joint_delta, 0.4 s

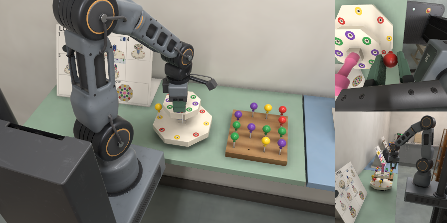R joints 22 -1 138 -1 43 54, 320 -109 201, -2 -1 -100, -97 -26 2, 26. Torso joints 536. Base. Camera -426 -391 894, 68 30 -67, 35 -94 -6

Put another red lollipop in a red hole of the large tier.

R360492543512462364494 B500500500
